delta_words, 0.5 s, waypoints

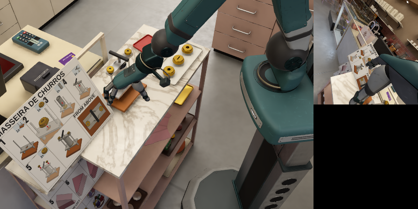R -90 789 642, 0 100 0, -100 0 -9, 96, tips 15 -12 123, 21 106 124, 4 106 125. Base. Camera 1135, 0 78 62, 100 0 0

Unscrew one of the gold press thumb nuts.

R left 1 tipaway 0t500500500i500500500m500500500 B517498332
